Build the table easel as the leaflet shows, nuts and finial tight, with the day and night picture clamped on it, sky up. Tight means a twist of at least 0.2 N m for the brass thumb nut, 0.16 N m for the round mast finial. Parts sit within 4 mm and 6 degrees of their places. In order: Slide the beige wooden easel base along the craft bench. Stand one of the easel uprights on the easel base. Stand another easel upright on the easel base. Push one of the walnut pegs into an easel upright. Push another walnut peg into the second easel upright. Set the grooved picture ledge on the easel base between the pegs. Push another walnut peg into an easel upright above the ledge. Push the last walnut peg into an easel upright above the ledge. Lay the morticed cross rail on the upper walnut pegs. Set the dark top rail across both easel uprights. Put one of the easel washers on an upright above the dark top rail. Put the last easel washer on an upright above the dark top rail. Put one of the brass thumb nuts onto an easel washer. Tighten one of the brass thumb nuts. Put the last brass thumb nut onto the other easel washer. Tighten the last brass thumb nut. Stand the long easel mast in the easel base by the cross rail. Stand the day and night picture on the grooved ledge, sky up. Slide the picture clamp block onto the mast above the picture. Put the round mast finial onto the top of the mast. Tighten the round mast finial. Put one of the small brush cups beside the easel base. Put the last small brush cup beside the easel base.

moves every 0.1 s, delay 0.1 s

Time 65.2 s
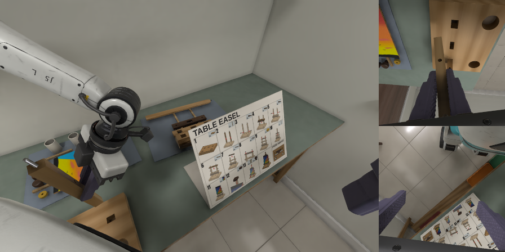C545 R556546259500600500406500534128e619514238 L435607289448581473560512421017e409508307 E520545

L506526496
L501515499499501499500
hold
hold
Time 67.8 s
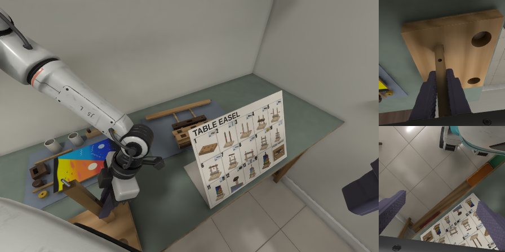C545 R556546259500600500406500534128e619514238 L438627286450582471551500414017e418521317 E520545

hold
hold
hold
hold
hold
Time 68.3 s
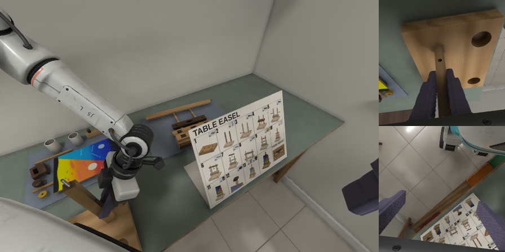C545 R556546259500600500406500534128e619514238 L438627286450582471551501414017e418520317 E520545

L500500500500500500515
L500500500500500500511
hold
hold
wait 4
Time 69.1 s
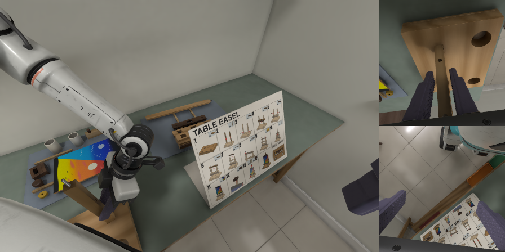C545 R556546259500600500406500534128e619514238 L438627286450582471551501414028e418520317 E520545

hold
L506490504
L512480507
L515476509
L515474511
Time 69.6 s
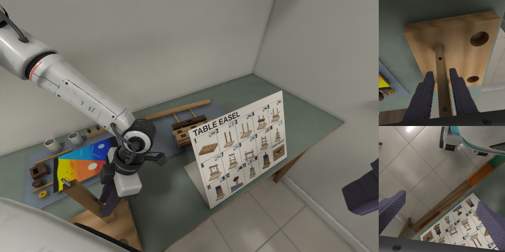C545 R556546259500600500406500534128e619514238 L440623287450582471551501414028e419518316 E520545

L507469518502499500500
L497465527504499501500
L485465535506498501500e474484481
L475467541507498502500e467490479
